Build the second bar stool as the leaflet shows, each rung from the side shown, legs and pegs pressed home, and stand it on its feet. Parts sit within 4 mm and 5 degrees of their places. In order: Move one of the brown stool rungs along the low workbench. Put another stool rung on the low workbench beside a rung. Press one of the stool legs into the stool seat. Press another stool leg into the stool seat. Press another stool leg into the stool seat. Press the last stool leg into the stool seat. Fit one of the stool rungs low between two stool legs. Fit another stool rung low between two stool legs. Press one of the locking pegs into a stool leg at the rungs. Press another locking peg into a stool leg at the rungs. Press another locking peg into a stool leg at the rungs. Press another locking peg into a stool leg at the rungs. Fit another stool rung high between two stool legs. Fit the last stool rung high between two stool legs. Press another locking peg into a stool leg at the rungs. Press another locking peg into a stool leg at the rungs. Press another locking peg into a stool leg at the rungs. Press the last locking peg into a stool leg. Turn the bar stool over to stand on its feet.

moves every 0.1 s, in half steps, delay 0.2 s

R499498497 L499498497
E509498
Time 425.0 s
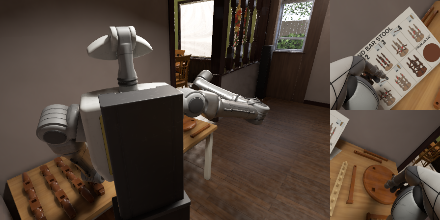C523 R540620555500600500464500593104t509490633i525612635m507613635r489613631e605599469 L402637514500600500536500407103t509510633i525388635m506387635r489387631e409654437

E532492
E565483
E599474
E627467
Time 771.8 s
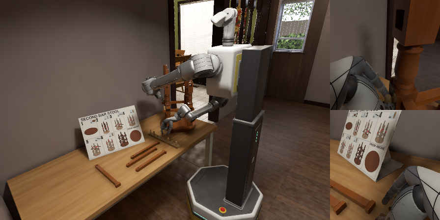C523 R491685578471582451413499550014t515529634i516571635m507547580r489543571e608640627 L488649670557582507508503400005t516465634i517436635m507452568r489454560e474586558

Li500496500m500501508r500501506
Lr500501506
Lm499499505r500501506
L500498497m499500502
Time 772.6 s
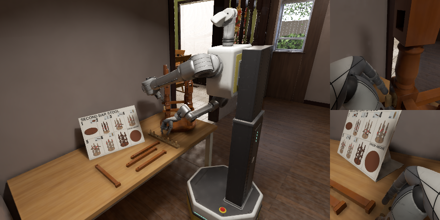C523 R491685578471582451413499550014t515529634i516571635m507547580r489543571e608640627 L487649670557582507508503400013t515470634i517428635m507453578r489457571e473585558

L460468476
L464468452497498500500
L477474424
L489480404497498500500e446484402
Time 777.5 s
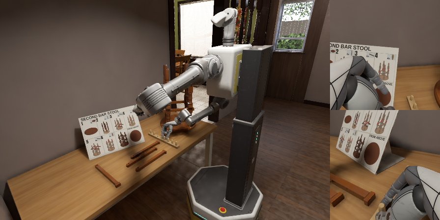C523 R491694578471582451413499550002t516538634i517565635m507547580r489543571e609642623 L461632552532582547583500445013t515470634i517428635m507453580r489457571e488564433

Rt503526489m500500497r500500497
Rt502525490i503475489m500500497r500500497
Rt503525490m500500497r500500497
Rt503525489m500500497r500501497
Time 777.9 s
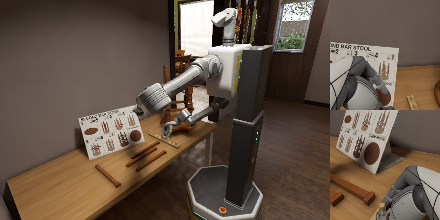C523 R491694578471582451413499550000t517539634i517563635m507547575r489544567e609642623 L461632552532582547583500445013t515470634i517428635m507453580r489457571e488564433

R502496499t503525489m500500497r500501497
R502492499t502525489m500500497r500501497
R503486500t502525489m500500497r500501497
R503480500t503525489i503475488m500500497
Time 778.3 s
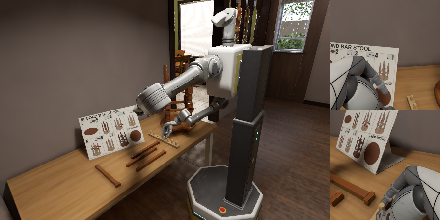C523 R491694578471582451413499550000t517540633i519563635m507547572r489545563e609642623 L461632552532582547583500445013t515470634i517428635m507453580r489457571e488564433

R501474502t503525489m500501497r500501499e496494514
R500468500t503525489r500501499e493492516
R501462502t503525489m500501499e494494518
R504460502t503525489e495494517
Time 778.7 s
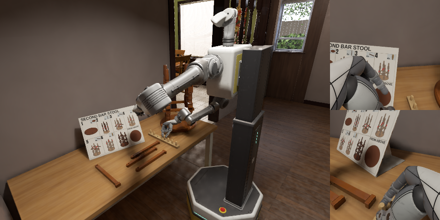C523 R491690578471582451413499550000t517540633i519563635m507548568r489546561e608641625 L461632552532582547583500445013t515470634i517428635m507453580r489457571e488564433

R517460499t503525490e508496519 L503498500
R543464493498498501500t503525490e531498519
R571470489497496500500t503525489e554500518
R591472485499494498500t503525489e569500519
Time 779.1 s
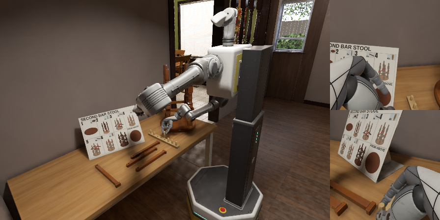C523 R493682578471582451413498550000t517540634i518563635m507548568r489546560e611640629 L460633552532582547583500445013t515470634i517428635m507453580r489457571e488564433

R599474489499494498500t503525489e576496521 L503498500
R603478497499494498500t503525489e584490527
R604484508499492498500t503525490e586482533
R602488521498492501500t503525490e588476542
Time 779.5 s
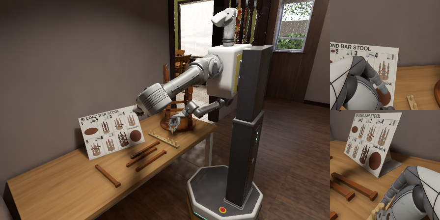C523 R514676576473582449411499546000t517540633i519563635m507548568r489546560e627639633 L461632552532582547583500445013t515470634i517428635m507453580r489457571e488564433

R599488530498492501500t503525490e589466546
R596490536499492498500t504525489e588458545
R595490538499492498500t504526489i503476489e586452546
R592492544500492500500t504526489e585446547
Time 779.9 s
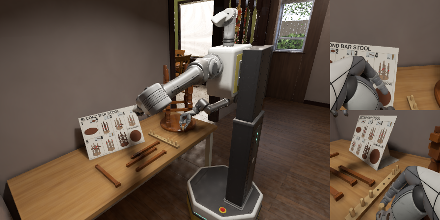C523 R532673580475582448409499542000t517539634i519563635m507548568r489546560e646633641 L461632552532582547583500445013t515470634i517428635m507453580r489457571e487564433

R589490549500492500500e583436549
R588490555500492500500e580426548
R585492560498492501500e577418548
R580496567498492501500e571416546
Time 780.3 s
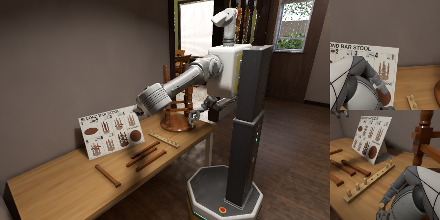C523 R553671591479582447407500537000t517539634i519563635m507548568r489546560e664620650 L460632552532582547583500445013t515470634i517428635m507453580r489457571e487564433

R576498572499494498500e562412542
R574496576499494498500
R571492579500492500500
R567490582500492500500
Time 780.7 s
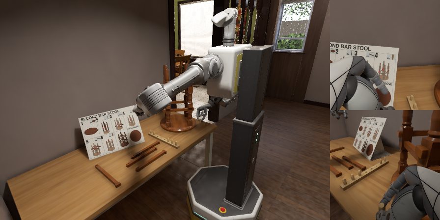C523 R569670605481582446405500532000t517539634i519563635m507548568r489546560e678602659 L461632552532582547583500445013t515470634i517428635m507453580r489457571e487564433

R558486587500492500500
R546482592500490500500
R534478596500490500500
R522476598500490500500
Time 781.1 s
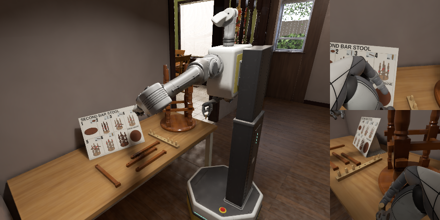C523 R580668621484582445404500527000t517539634i519563635m507548568r489546560e684583666 L461632552531582547583500445013t515470634i517428635m507453580r489457571e487564433

R517474600500490500500
R512472601500492500500
R504468600500492500500
R496466596500490500500e467450532
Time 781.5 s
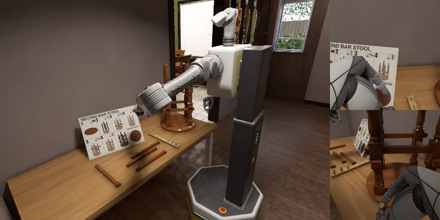C523 R585662644489582444402500519000t517539634i519563635m507548568r489546560e681567674 L461632552531582547583500445013t515470634i517428635m507453580r489457571e487564433

R483460591500490500500
R474456583500488500500
R461450576500488500500
R449442567500490500500
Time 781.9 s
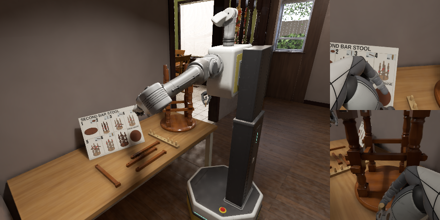C523 R582654663493582443401499512000t517539634i519563635m507548568r489546560e674557680 L461632552531582547583500445013t515470634i517428635m507453580r489457571e488564433

R442436562500490500500
R441434561500490500500t506526489
R440438559500490500500t507526489
R433450554500490500500t507526489
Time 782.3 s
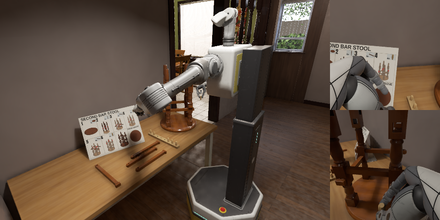C523 R571642677497582442400499504000t517539634i519563635m507548568r489546560e664553686 L461632552531582547583500445013t515470634i517428635m507453580r489457571e488564433

R422464543500492500500t507525489
R410480529501494502500t507525489
R410490513501494502500t507525489
R423496500500496503500t507525489
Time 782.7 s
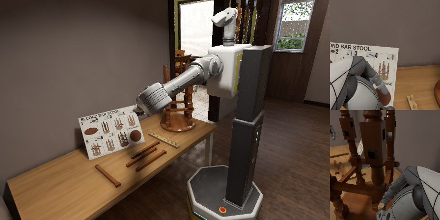C523 R557634686500581442400499499000t517540634i519563635m507548568r489546560e651555691 L461632552531582547583500445013t515470634i517428635m507453580r489457571e488564433

R447502492t507525489
R475508479501500502500t507525489
R497508474t507525489
Rt508525489
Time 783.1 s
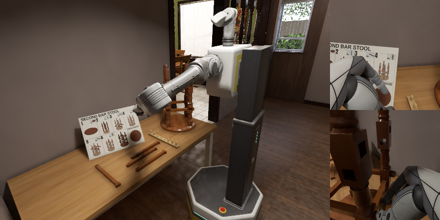C523 R543634686501581442400498496000t517540633i519563635m507548568r489546560e641559693 L460633552531582547583500445013t515470634i517428635m507453580r489457571e488564433

Rt508525489
Rt508525489
Rt508525489
R500500497t508525489
